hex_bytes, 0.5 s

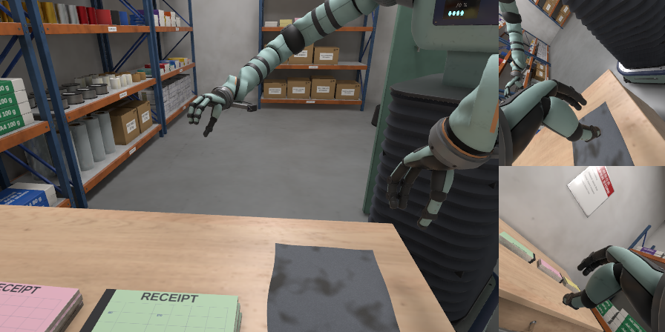R -118 217 724, -31 70 -65, -33 -72 -62, 45, tips 13 10 105, 18 68 105, 3 68 105. L 235 240 381, -11 99 -7, 13 -5 -99, 42, tips 13 -12 105, 18 -66 106, 3 -67 106. Camera 993, 0 41 91, 100 0 0

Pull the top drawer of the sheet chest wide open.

74E8E18A373682C7A271580080080080080080080080080075E94B8835648CBAB27A7800800800800800800800800800
